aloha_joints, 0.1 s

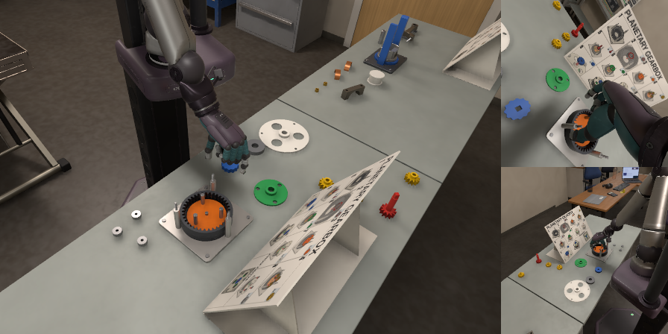R joints 51 25 39 136 -47 -8 -6, 416 -33 905, 6 -15 -99, 86 51 -3, 53, tips 15 0 125, 15 93 125, 6 44 74, -10 41 66, -22 39 60. Torso joints 690. Base. Camera 941 -363 1518, -56 43 -71, 56 83 7
[0.896, 0.439, 0.676, 2.368, -0.816, -0.143, -0.097, 0.55, 0.015, 0.000, 0.125, 0.015, 0.093, 0.125, 0.006, 0.044, 0.074, -0.010, 0.041, 0.066, -0.022, 0.039, 0.060, 0.690, 0.000, 0.000, 0.000]

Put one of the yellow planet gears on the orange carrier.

[1.047, 0.520, 0.971, 2.392, -0.961, -0.029, -0.079, 0.55, 0.015, 0.000, 0.125, 0.015, 0.093, 0.125, 0.006, 0.043, 0.074, -0.010, 0.041, 0.066, -0.021, 0.039, 0.059, 0.690, 0.000, 0.000, 0.000]
